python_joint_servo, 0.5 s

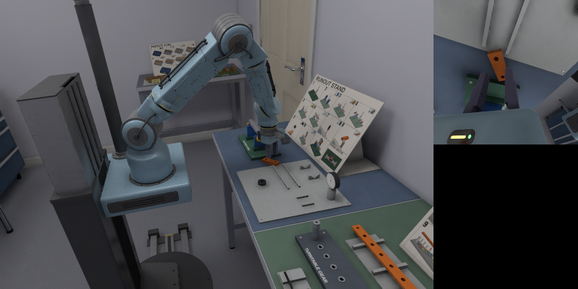R joints 15 45 28 117 -61 38 -79, 510 24 44, 0 -10 -99, -85 -52 5, 30. Torso joints 537. Base. Camera 165 -891 611, 13 88 -46, 98 -19 -8
arm.servo_j([0.265, 0.782, 0.485, 2.044, -1.069, 0.665, -1.385])
arm.gripper.move(0.030)
torso.move(0.537)
base.move(0.000, 0.000, 0.000)

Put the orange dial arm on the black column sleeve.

arm.servo_j([0.256, 0.803, 0.463, 2.043, -1.087, 0.639, -1.362])
